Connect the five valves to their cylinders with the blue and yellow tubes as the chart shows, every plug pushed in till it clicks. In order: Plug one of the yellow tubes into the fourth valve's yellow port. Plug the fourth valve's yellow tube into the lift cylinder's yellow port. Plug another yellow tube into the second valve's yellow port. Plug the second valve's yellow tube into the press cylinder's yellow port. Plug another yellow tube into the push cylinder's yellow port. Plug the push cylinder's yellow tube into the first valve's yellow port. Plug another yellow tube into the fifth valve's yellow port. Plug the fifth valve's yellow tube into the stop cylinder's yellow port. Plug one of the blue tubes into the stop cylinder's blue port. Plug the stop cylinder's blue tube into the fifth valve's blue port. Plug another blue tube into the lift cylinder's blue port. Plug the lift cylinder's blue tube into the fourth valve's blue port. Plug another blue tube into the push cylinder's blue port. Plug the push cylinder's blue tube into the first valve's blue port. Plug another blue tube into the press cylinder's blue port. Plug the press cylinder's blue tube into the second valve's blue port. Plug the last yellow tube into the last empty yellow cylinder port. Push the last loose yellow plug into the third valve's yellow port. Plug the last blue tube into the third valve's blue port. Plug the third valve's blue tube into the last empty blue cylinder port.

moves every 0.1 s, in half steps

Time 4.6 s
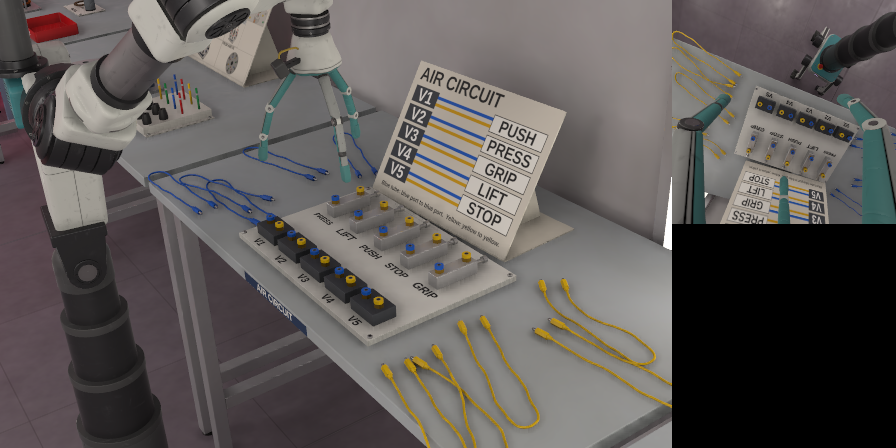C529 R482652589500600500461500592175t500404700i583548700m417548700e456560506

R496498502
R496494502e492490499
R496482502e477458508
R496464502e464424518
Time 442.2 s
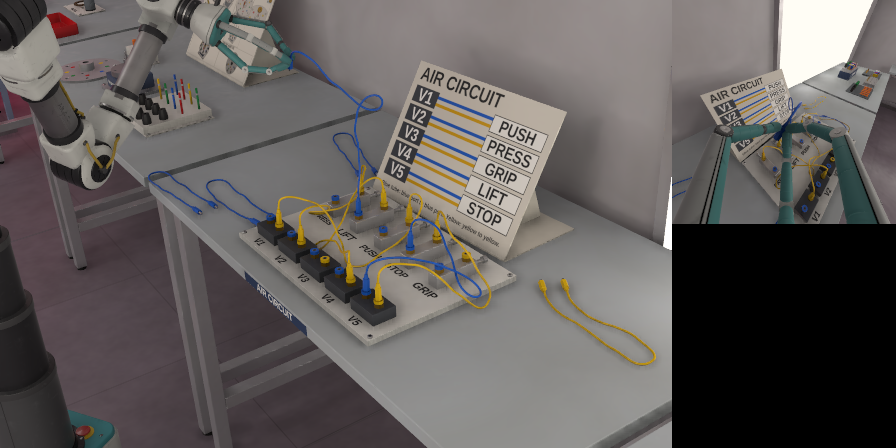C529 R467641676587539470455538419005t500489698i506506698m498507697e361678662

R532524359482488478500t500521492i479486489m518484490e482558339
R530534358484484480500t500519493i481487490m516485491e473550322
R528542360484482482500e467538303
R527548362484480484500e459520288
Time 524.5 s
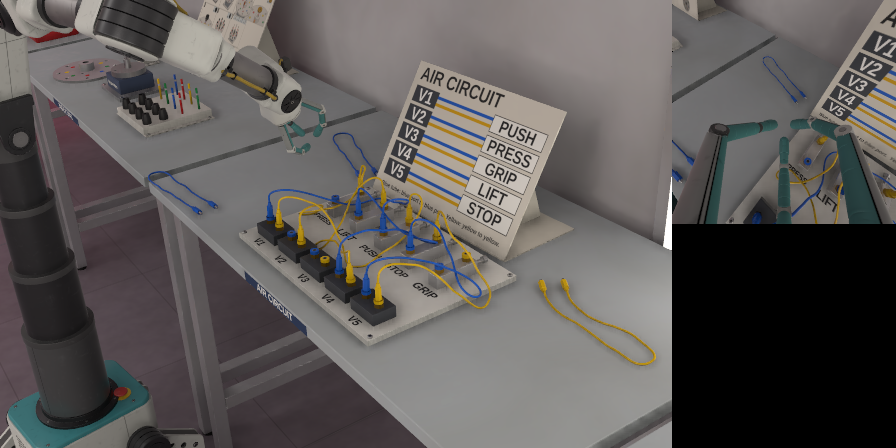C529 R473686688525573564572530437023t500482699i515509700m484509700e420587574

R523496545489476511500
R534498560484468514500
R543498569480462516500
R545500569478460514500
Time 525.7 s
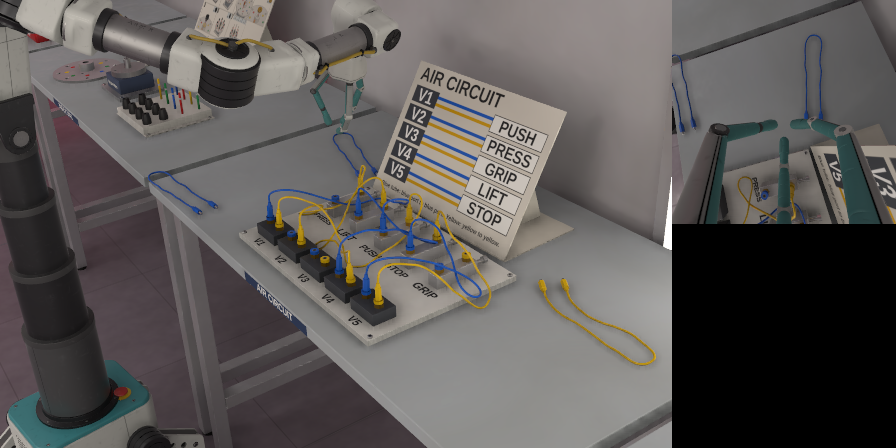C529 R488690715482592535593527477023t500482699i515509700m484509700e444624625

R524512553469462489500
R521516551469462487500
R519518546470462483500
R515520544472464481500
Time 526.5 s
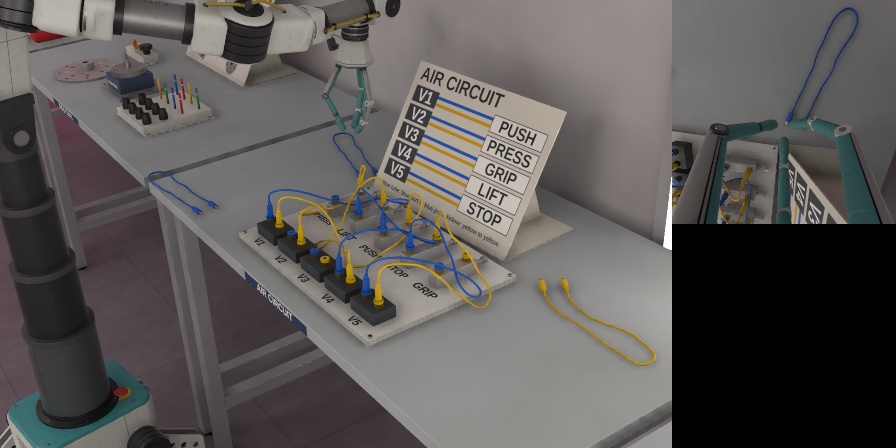C529 R496698727491600496599509514023t500482699i515509700m484509700e447618660

R500516516486480482500
R499514510490484485500
R497510508491488489500
R497506506495490491500
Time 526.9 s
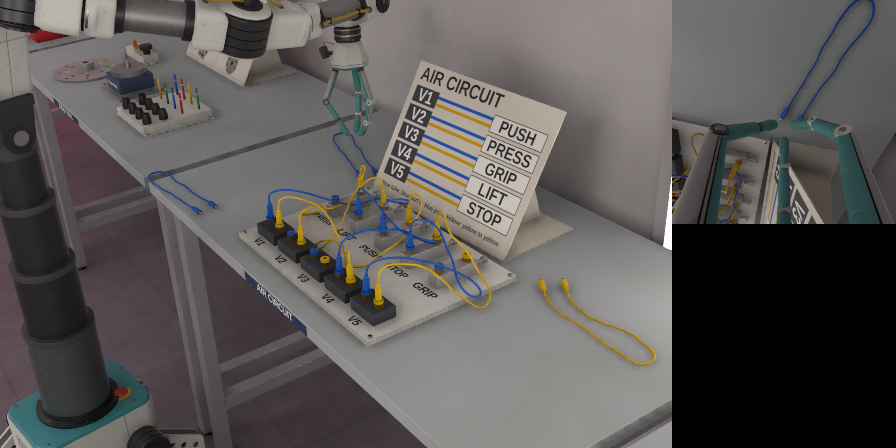C529 R497701729501599488597502524023t500482699i515509700m484509700e447618664

hold
R496500502498498496500
hold
R496498500
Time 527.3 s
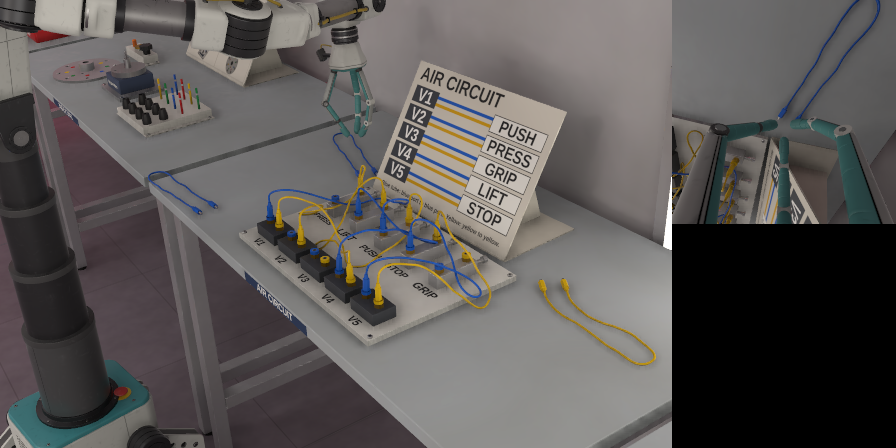C529 R498702729504599487597500526023t500482699i515509700m484509700e447618664

hold
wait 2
R496496498
hold
R494496497
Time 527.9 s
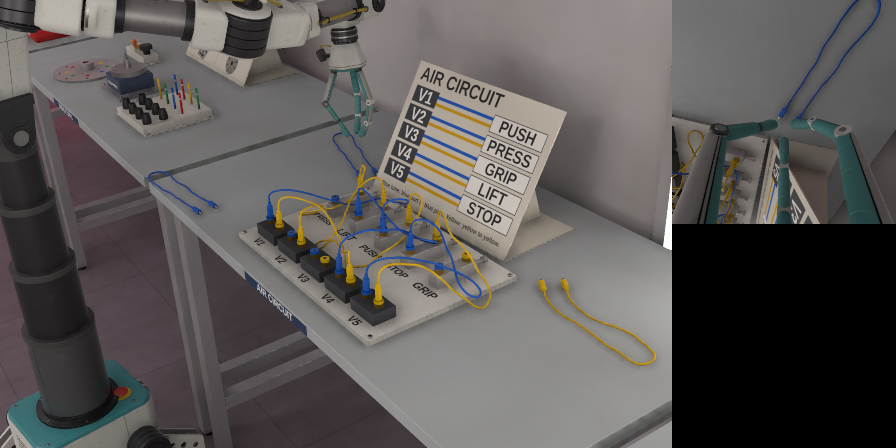C529 R498702729504599486597500526023t500482699i515509700m484509700e447618664

R494496497
hold
hold
hold
R498510500t500503501i497498500m503498500
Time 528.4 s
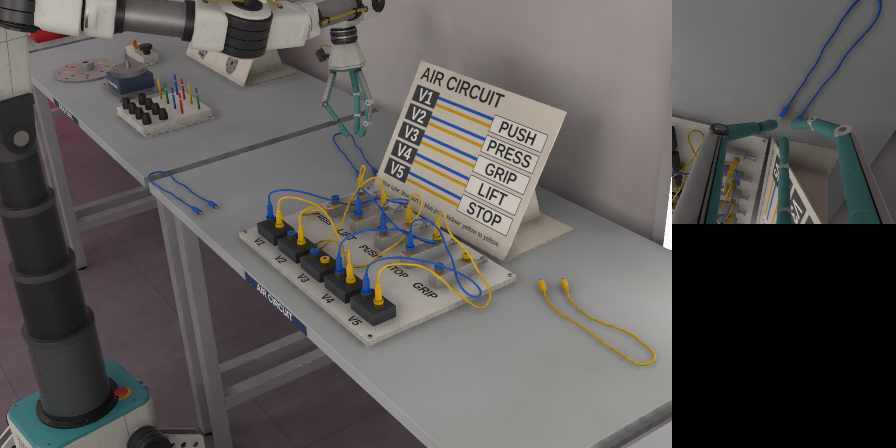C529 R497702729504599486597500526023t500482699i515509700m484509700e447618663

R498526498500502500500t500503499i494497498m506496498
R498546496t500513495i483490493m517490493
R498560496500504500500t500501500i500500501m501500500
R498570496500504500500i505503502m495503502
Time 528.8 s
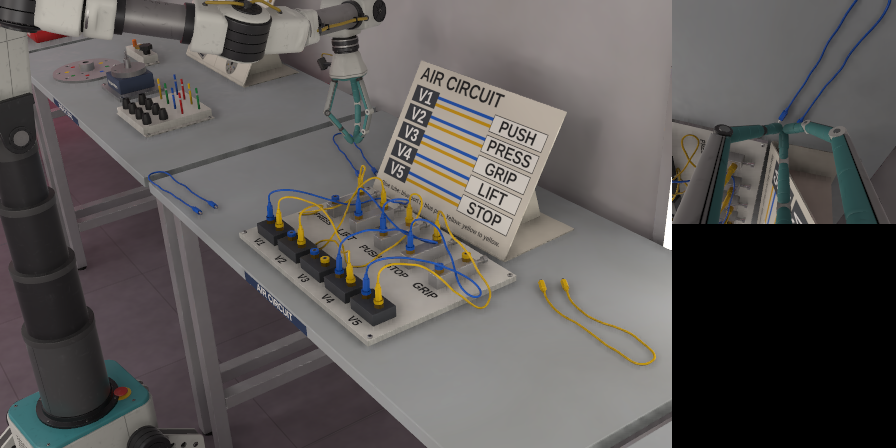C529 R498708728503599486597500525002t500491697i506503696m494503696e446620665

R498572496500504500500i507505503
R496568496
R498560496
R496550496
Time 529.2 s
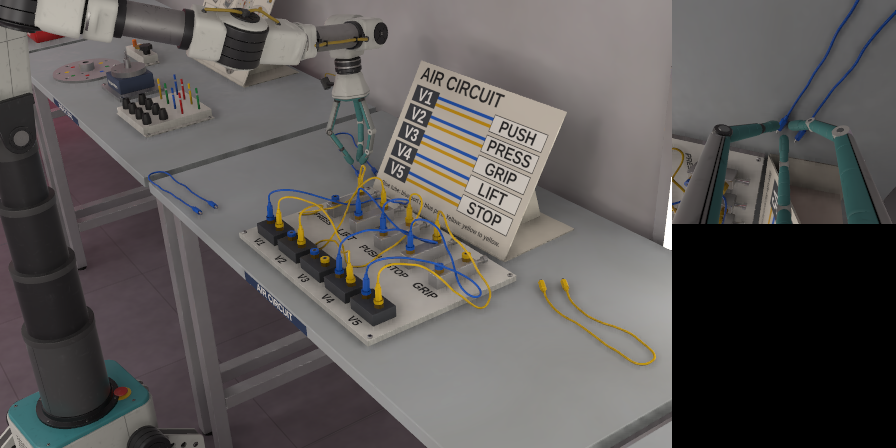C529 R498720728503599486597501523016t500486699i512507699m488507699e443625668

R496540496
R496528498
R496520500
hold
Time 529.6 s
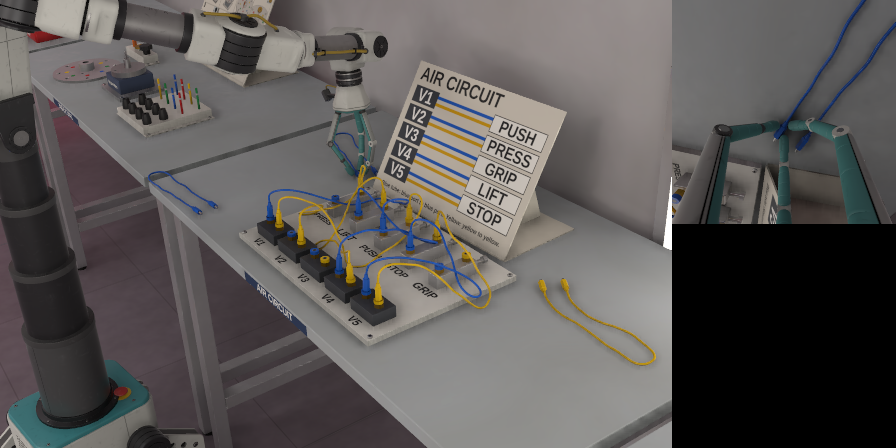C529 R498726728503599486597500523016t500485699i512507699m487508699e442627670

hold
hold
Rt500503500i501499501m502499500
Rt500505500i498498501m504498500
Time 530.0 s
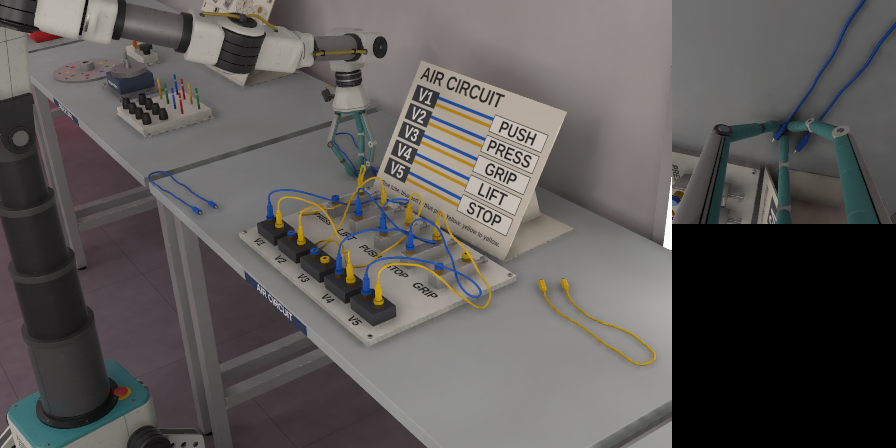C529 R498726728503599487597500523015t500486700i511507698m487508699e442627670

Rt500501500
Rt500501500i502500501m500499500
Rt500511496i490493496m512492495
Rt500522491i477486489m525484488
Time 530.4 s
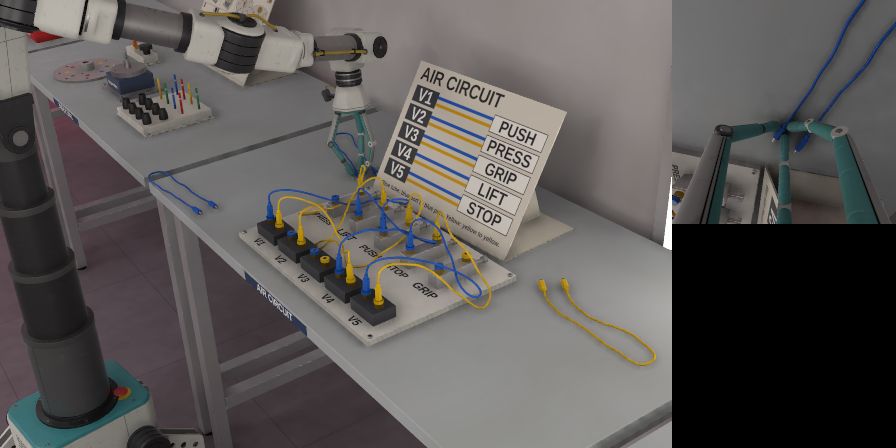C529 R498726728503599487597500523012t500487700i509506698m490507699e442627670

Rt500530486i468480482m533479481
Rt500529488
Rt500528488m527480484
hold
hold
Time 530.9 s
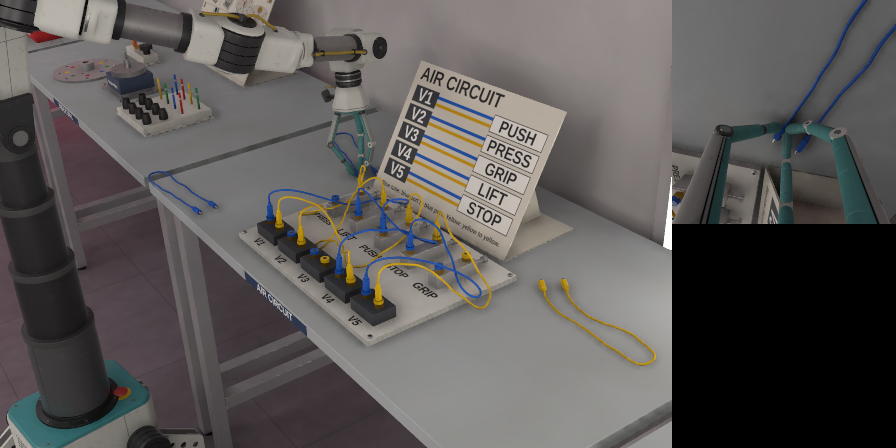C529 R498726728503599486597500523005t500489698i505506697m497507697e442627671

R498490496
R498478496
R498460498
R496444500t500520492i480486490m518484490
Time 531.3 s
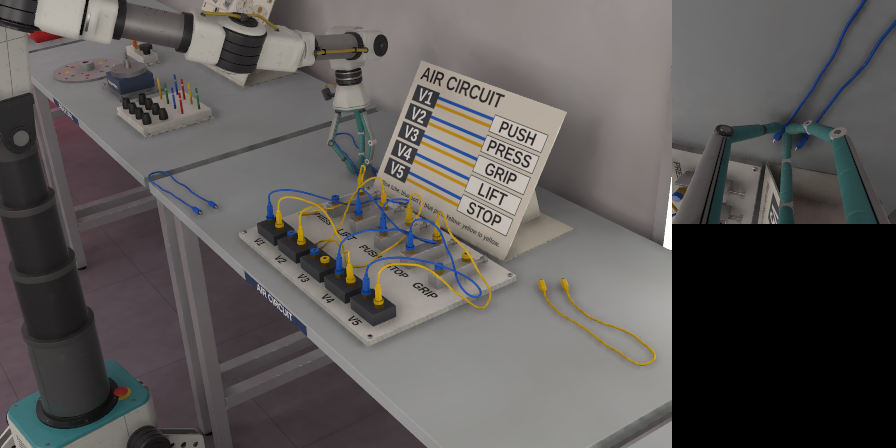C529 R498724727503599486597500523005t500490698i506506697m497507697e443626669

R496440502t500519493i481487491m516485491
R496444500500502500500
R496458500
R496470500
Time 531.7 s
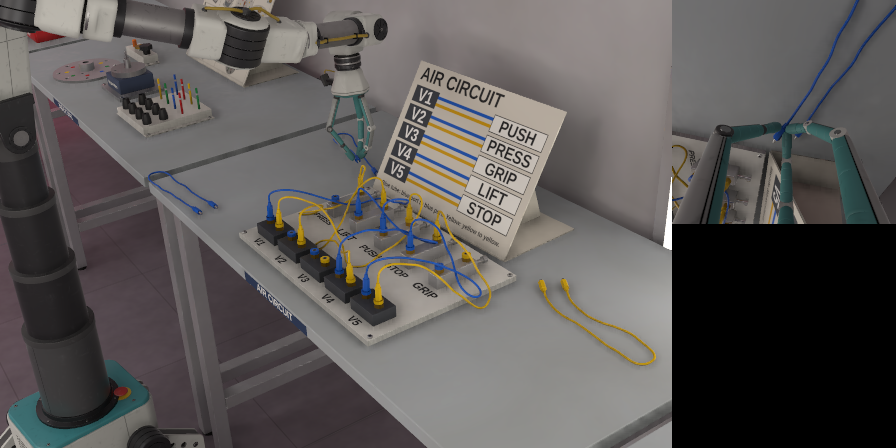C529 R498716727503599486597500522005t500489698i506506697m497507697e445623666

R496480500
hold
hold
hold
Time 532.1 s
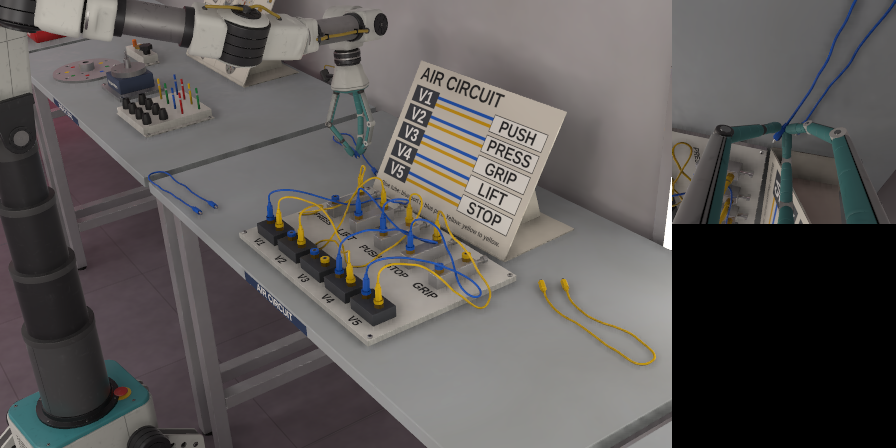C529 R498714727503599486598500522005t500489698i506506697m497507697e445622665

hold
R492486501500492500500
R487472505500486502500
R479452508500476504500
R468434513499468506500
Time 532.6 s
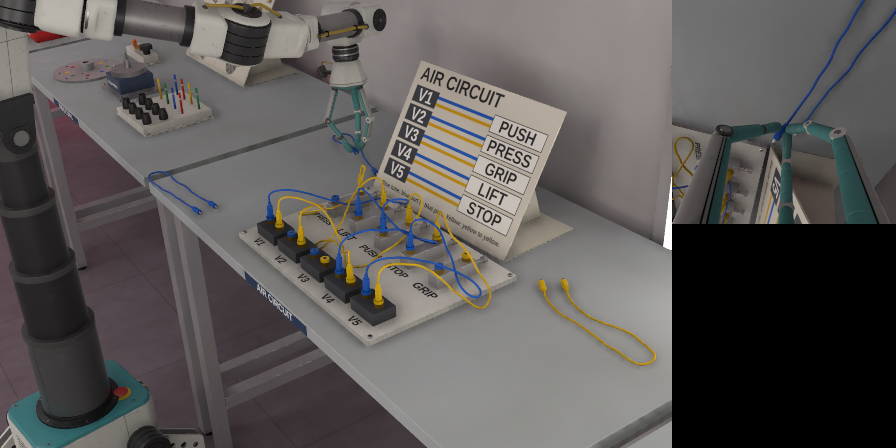C529 R497710728503599486596501528005t500489698i506506697m497507697e446621664

R455416521501460508500
R444402530501456510500
R431392541501454512500
R422390546499454512500e505470513
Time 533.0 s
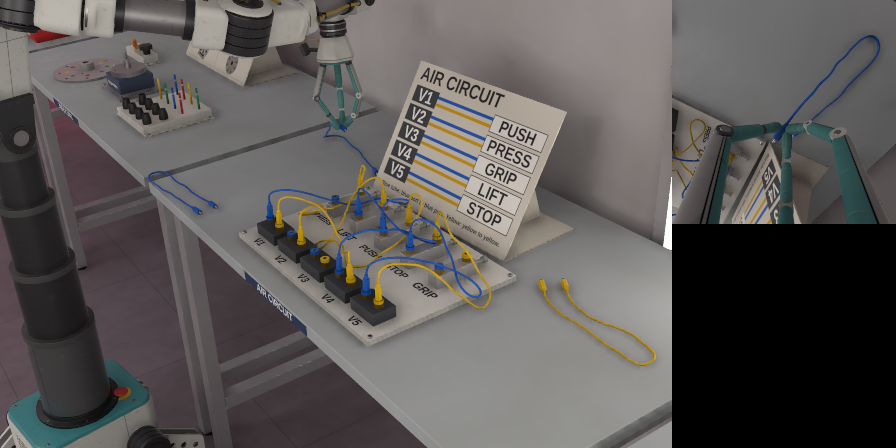C529 R489696733501599488586505550005t500489698i506506697m497507697e448616662

R416388551499458512500
R413392555501462512500t500521492i479485489m518484490
R411392559501466512500t500519493i481486490m517485491e500456536
R409396560501470512500e500446540
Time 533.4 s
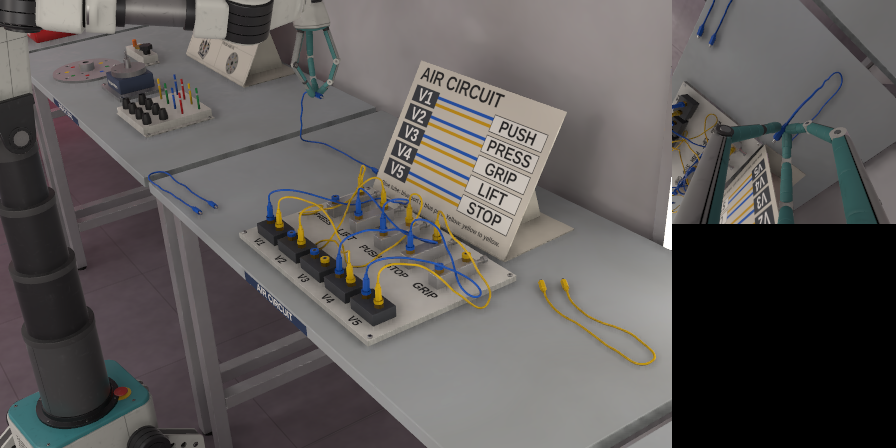C529 R475679741498599488572510568005t500489698i506506697m497507697e448610666

R407398560501474512500e499432544
R405402560503478512500e497430542
R403402560503482512500e493432542
R403404560504484515500e489444545
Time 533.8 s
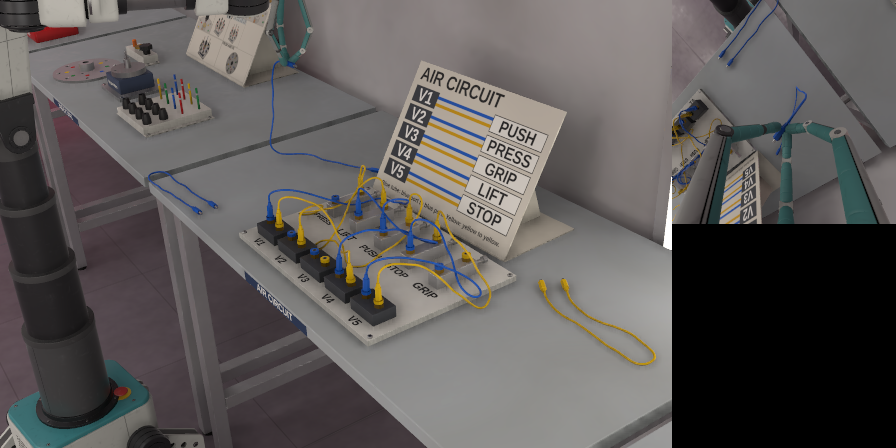C529 R460663751493599489562513578005t500489698i506506697m497507697e448599673

R401404559504488517500e487440547
R401406557506492517500
R400406551508500519500
R401406543512506521500
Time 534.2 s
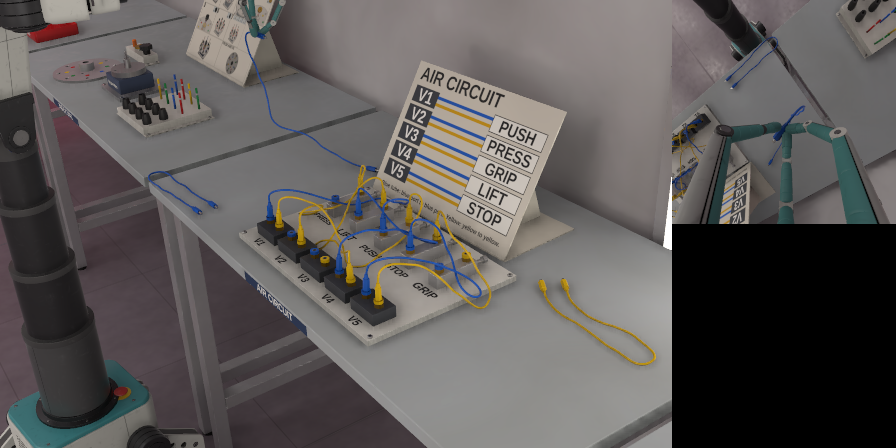C529 R444648761485598491556516581005t500489698i506506697m497507697e446590680

R411410524515516526500
R425424502517524528500
R453444473521532526500t500521492i479486489m518484490
R477466449521538525500t500523490i476484487m521482487
